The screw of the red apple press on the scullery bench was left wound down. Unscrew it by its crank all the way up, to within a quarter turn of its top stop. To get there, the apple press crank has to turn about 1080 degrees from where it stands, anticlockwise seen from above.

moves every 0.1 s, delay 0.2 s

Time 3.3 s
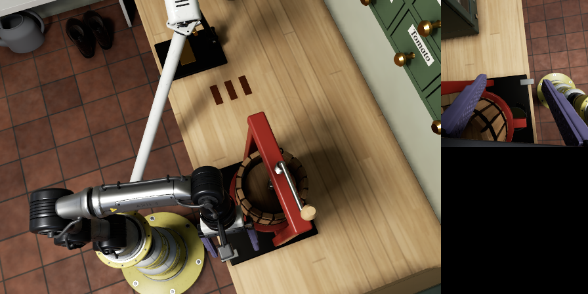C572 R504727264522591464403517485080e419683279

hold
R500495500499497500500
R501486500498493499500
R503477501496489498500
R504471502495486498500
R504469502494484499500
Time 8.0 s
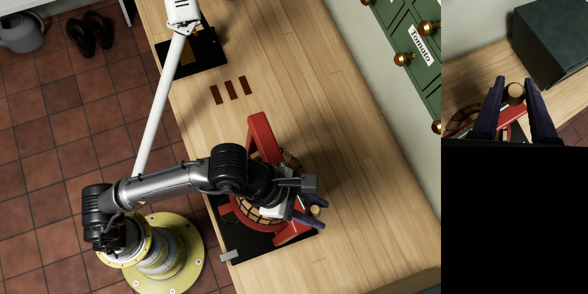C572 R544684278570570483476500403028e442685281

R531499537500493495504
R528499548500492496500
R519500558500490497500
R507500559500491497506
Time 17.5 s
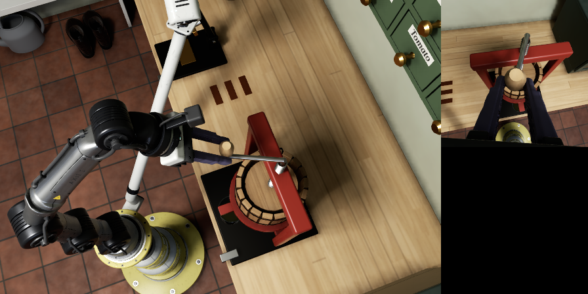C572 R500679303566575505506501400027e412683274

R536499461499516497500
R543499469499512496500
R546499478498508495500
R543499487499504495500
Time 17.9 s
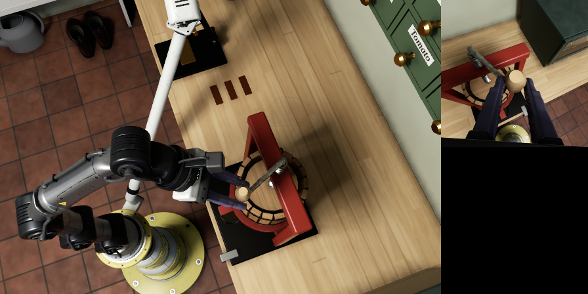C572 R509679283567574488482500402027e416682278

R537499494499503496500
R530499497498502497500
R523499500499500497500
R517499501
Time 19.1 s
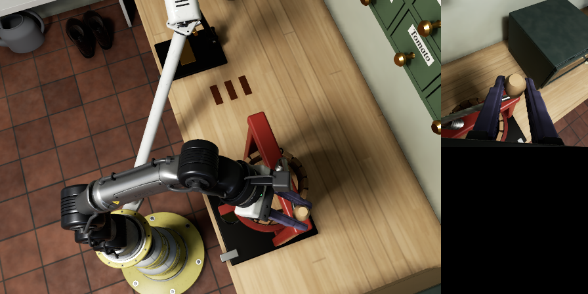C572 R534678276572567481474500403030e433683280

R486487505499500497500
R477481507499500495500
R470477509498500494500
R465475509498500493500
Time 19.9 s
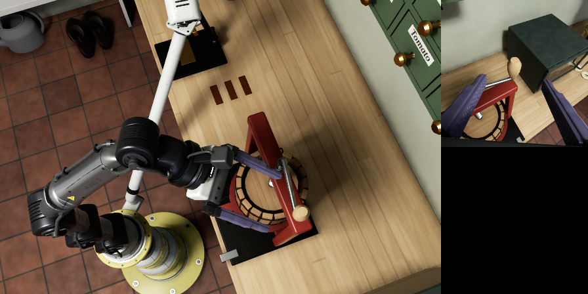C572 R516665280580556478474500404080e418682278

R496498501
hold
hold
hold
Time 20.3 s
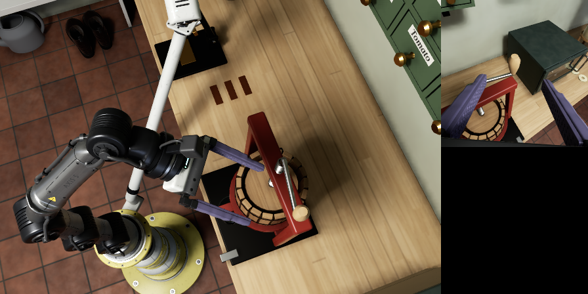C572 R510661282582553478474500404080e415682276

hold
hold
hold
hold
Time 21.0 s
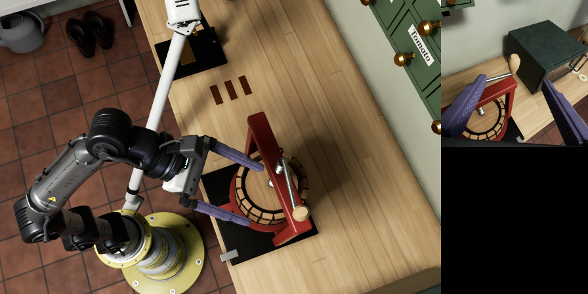C572 R510661282582553478474500404080e415682276

done
